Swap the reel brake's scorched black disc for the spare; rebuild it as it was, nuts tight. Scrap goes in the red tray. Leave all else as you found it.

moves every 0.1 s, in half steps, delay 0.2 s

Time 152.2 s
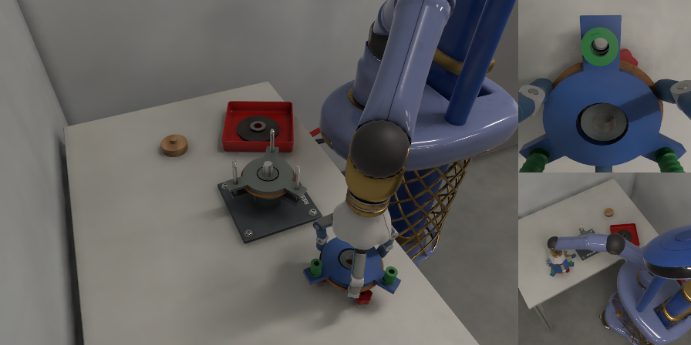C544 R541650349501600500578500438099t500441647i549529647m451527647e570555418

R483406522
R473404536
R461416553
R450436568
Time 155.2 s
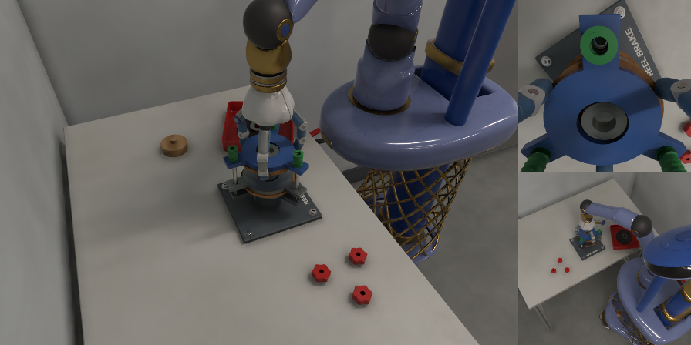C544 R506629395501600500577500436099t500441647i550528647m452528647e562536447

R501506502
R499500502
hold
R500494500
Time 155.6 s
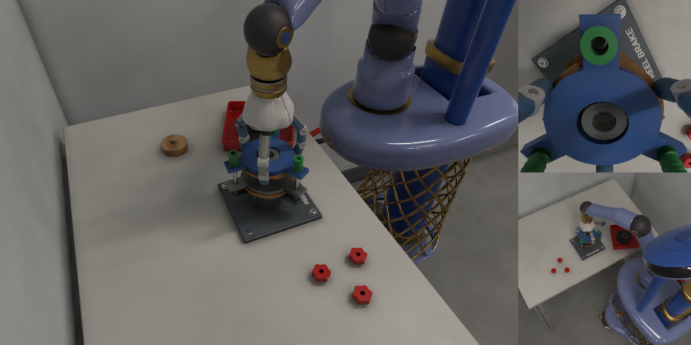C544 R507632395501600500577499436099t500441647i550528647m452528647e561537446

hold
hold
R502502501e504502493
R502510501
R500520500
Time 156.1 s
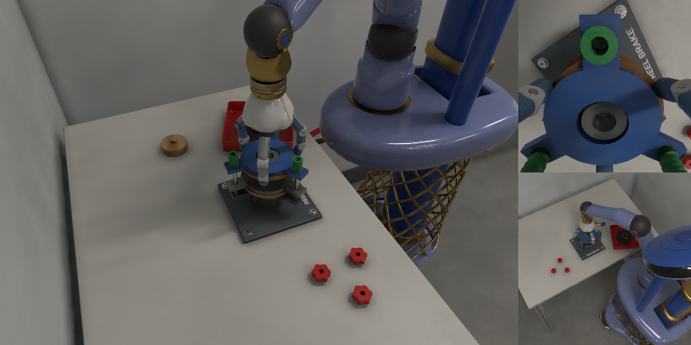C544 R506633395501600500577499436099t500441647i550528647m452528647e561537446

R498524501
R500522500
R500514500
R499504502
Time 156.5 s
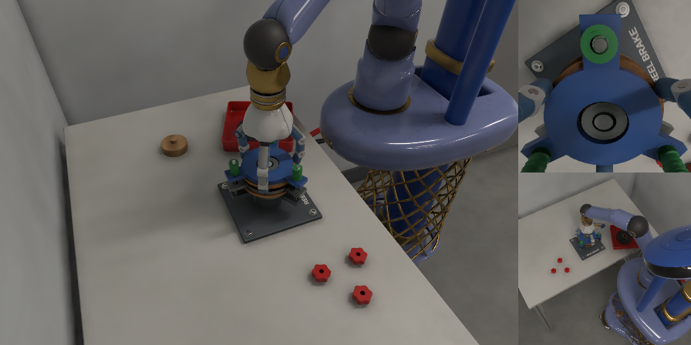C544 R506639395501600500577499436099t500441647i551528647m452528647e560538443

hold
hold
R502500501t500529497i461478490m538480490
Rt500510500i486492499m514493499
Rt500499500i501500500m500501500
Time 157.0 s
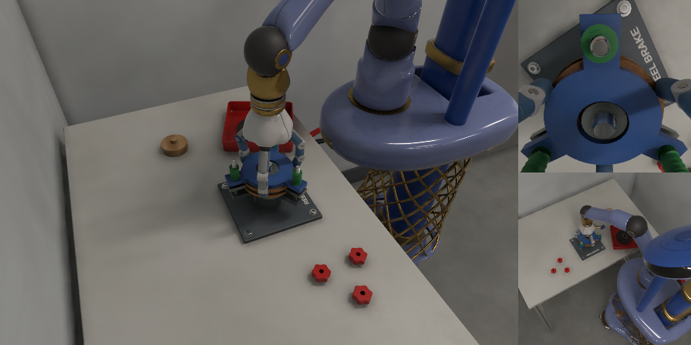C544 R506641395501600500577500436099t500441647i550528647m452527647e560539443

R500498500t500499500i501500500m499501500
Rt500499500i501501500m499501500
R499496502t500499500i501501500m499501500
R499486502t500495500i504503500m495503500
R500472500t500493500i507505500m492505500
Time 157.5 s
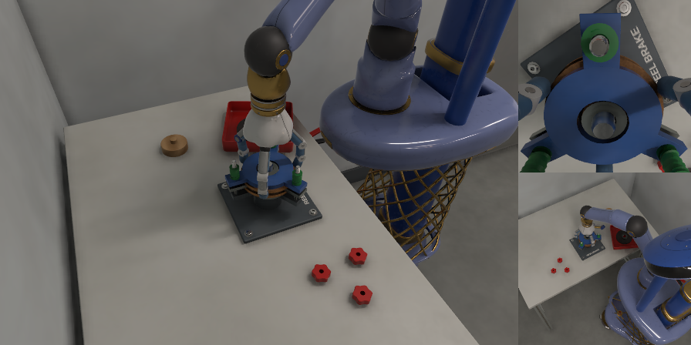C544 R506641395500600500577500436104t500438646i553529647m450529647e560539442

R501446498t500496500i505503500m494504500
R501426496t500508500i497499500m503499500
R504428493t500515500i490495500m509495500
R510442482t500514500i490495500m509494500
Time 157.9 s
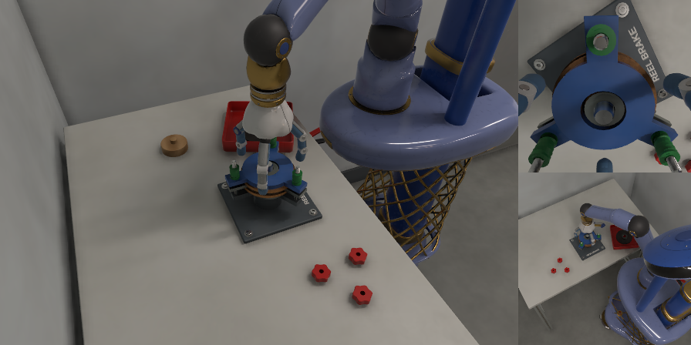C544 R506634395500600500577500436118t500432647i559533647m443533647e561537445

R522464454i490495500m509494500
R535484431t500502500i490494500m510494500
R542498415t500501500i490494500m510494500
R545502407t500504500i490494500m510494500e509526444
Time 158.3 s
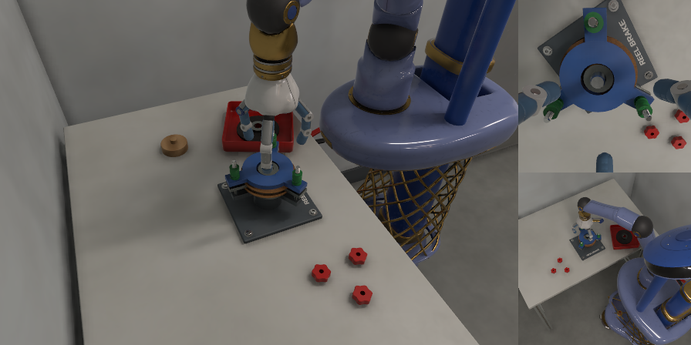C544 R509621390500600500577500436093t500448647i548528647m453527647e563536446

R546508403t500507500i490494500m511494500
R546516403t500510500i489494500m511494500
R544534411t500512500i489494500m510494500
R541556420t500512500i495497500m505497500
